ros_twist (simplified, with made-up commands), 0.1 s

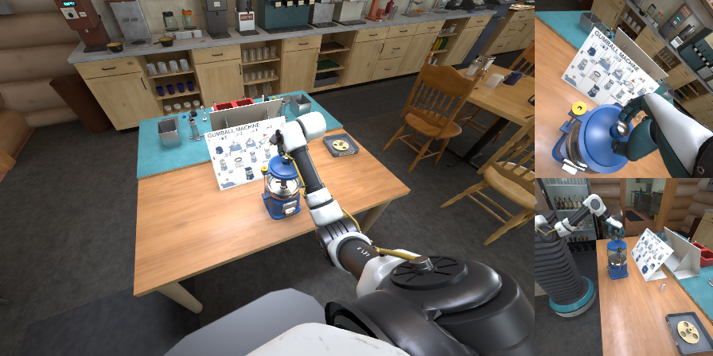R 557 -344 315, -1 -2 -100, 100 -5 -1, 39, tips 15 20 124, 23 73 125, 6 73 125, -10 41 64, -22 40 58. Base. Head -25 48. Camera 63 -37 839, 61 -28 -74, -42 -91 0

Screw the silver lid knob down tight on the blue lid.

twist: {linear: {x: -0.002, y: 0.002, z: 0.005}, angular: {x: -0.02, y: 0.02, z: 2.08}}
gripper: {position: 0.039}
thumb: {thumb_x: 0.000, thumb_y: 0.000, thumb_z: 0.000}
index: {index_x: 0.000, index_y: 0.000, index_z: 0.000}
middle: {middle_x: 0.000, middle_y: 0.000, middle_z: 0.000}
ring: {ring_x: 0.000, ring_y: 0.000, ring_z: 0.000}
little: {little_x: 0.000, little_y: 0.000, little_z: 0.000}
cmd_vel: {linear: {x: 0.000, y: 0.000}, angular: {z: 0.00}}
head: {pan: 0.00, tilt: 0.00}
